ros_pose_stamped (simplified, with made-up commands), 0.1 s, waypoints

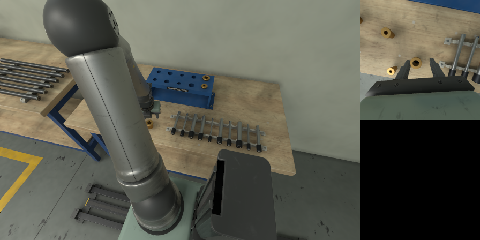R 210 -379 83, 7 -25 -97, -97 -26 0, 52. Base. Camera -50 78 728, 14 -58 -80, -97 -24 0
pose: {position: {x: 0.2102, y: -0.3791, z: 0.0831}, orientation: {x: 0.787, y: -0.602, z: 0.104, w: 0.081}}
gripper: {position: 0.0519}
base: {forward: 0.0000, left: 0.0000, turn_left: 0.000}

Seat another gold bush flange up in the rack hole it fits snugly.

pose: {position: {x: 0.2217, y: -0.3673, z: 0.0604}, orientation: {x: 0.791, y: -0.598, z: 0.104, w: 0.080}}
